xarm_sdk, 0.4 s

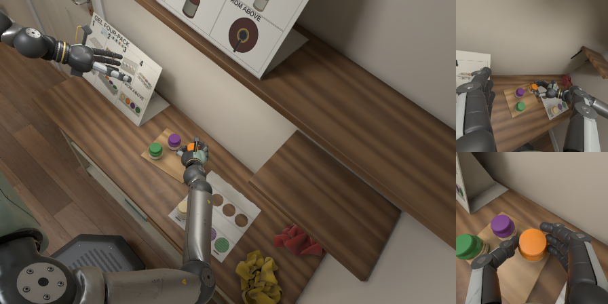R 650 2 101, 54 60 -59, 75 -67 1, 41, tips 0 -29 144, 23 22 145, 0 30 146, -23 32 146. L 531 236 410, 75 -47 -46, -28 -86 43, 126, tips 0 76 145, 23 -74 147, 0 -74 147, -23 -74 147. Base. Camera 214 -388 1105, 46 24 -86, 69 -70 17
right.set_servo_cartesian([649.8, 1.5, 101.4, 179.0, -53.6, 49.1])
right.set_gripper_position(277)
right.move_thumb(0.0, -28.8, 143.8)
right.move_index(23.0, 21.8, 145.0)
right.move_middle(0.0, 29.9, 146.4)
right.move_ring(-23.0, 32.4, 146.3)
left.set_servo_cartesian([530.7, 236.1, 410.0, 137.2, -51.3, 17.8])
left.set_gripper_position(850)
left.move_thumb(0.0, 75.7, 144.9)
left.move_index(23.0, -74.1, 146.5)
left.move_middle(0.0, -74.1, 146.5)
left.move_ring(-23.0, -74.1, 146.5)
base.move(0.0, 0.0, 0.0)

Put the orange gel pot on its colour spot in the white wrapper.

right.set_servo_cartesian([618.1, -42.2, 155.6, 179.1, -53.7, 49.0])
right.set_gripper_position(176)
right.move_thumb(0.0, -16.4, 140.7)
right.move_index(23.0, 21.4, 145.1)
right.move_middle(0.0, 21.8, 144.8)
right.move_ring(-23.0, 21.3, 144.1)
left.set_servo_cartesian([530.1, 235.9, 409.9, 137.3, -51.3, 17.7])
base.move(-0.1, 0.1, 0.0)
